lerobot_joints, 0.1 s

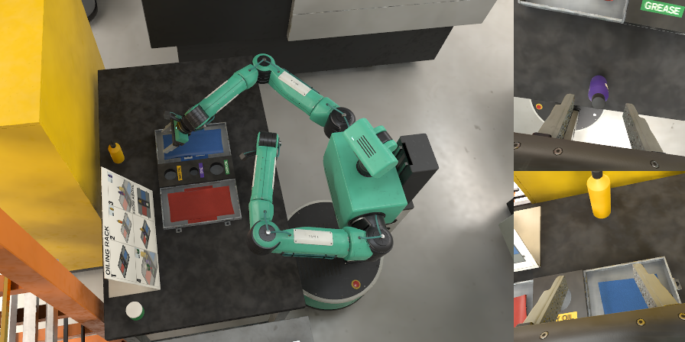R joints 93 52 -89 92 -117 64 -134, 769 -337 146, 65 -2 -76, -1 -100 2, 83. L joints 101 -4 -87 100 -79 90 -76, 388 -164 138, 0 0 -100, -1 -100 0, 62. Torso joints 558. Base. Camera 654 700 1842, -12 -44 -89, -99 16 6
{"right_j1.pos": 93.0, "right_j2.pos": 51.8, "right_j3.pos": -88.5, "right_j4.pos": 91.7, "right_j5.pos": -117.1, "right_j6.pos": 63.9, "right_j7.pos": -134.0, "right_grip.pos": 76, "left_j1.pos": 101.2, "left_j2.pos": -4.2, "left_j3.pos": -87.3, "left_j4.pos": 100.5, "left_j5.pos": -78.9, "left_j6.pos": 89.8, "left_j7.pos": -75.6, "left_grip.pos": 57, "t1.pos": 557.6, "forward.pos": 0.0, "left.pos": 0.0, "turn_left.pos": 0.0}

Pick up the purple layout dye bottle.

{"right_j1.pos": 91.3, "right_j2.pos": 54.3, "right_j3.pos": -88.3, "right_j4.pos": 93.5, "right_j5.pos": -121.9, "right_j6.pos": 59.1, "right_j7.pos": -132.0, "right_grip.pos": 76, "left_j1.pos": 100.7, "left_j2.pos": -4.6, "left_j3.pos": -87.9, "left_j4.pos": 101.8, "left_j5.pos": -79.5, "left_j6.pos": 89.1, "left_j7.pos": -73.9, "left_grip.pos": 57, "t1.pos": 557.7, "forward.pos": -0.1, "left.pos": 0.0, "turn_left.pos": 0.0}
